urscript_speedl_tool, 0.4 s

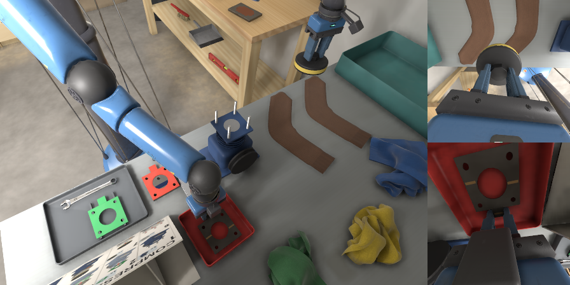R -19 711 244, 0 100 0, -83 0 -56, 23. L 320 482 676, 0 100 0, -93 0 -37, 36. Base. Camera 1589, 0 82 57, 100 0 0

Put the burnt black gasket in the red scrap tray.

speedl(in_tool([0.001, -0.001, 0.001, 0.00, 0.00, 0.00]), a=5) # right
rq_move(158) # right
speedl(in_tool([0.000, 0.000, 0.000, 0.00, 0.00, 0.00]), a=5) # left
rq_move(255) # left
set_base([0.000, 0.000, 0.000])
